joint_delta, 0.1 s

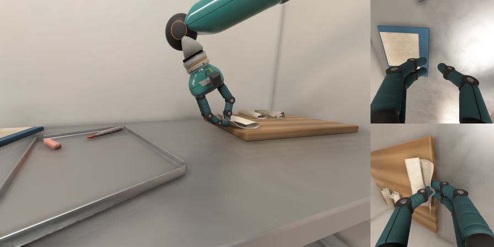R joints 132 57 -107 97 97 -96 -23, 521 -249 884, -5 -50 -87, 9 86 -50, 0, tips 0 -6 146, 12 5 147, -12 7 148. L joints 116 92 -79 113 97 -81 48, 507 308 935, 19 0 -98, -98 1 -19, 21, tips 0 20 145, 12 -19 146, -12 -18 147. Torso joints 379. Base. Head -18 12. Camera 183 -28 955, 93 -30 -21, -31 -95 0

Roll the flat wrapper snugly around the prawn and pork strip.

R499508504502503505495500t500508497i500492497m500492497 L500500500500500500500501t500500500i500500500m500500500 B500500500
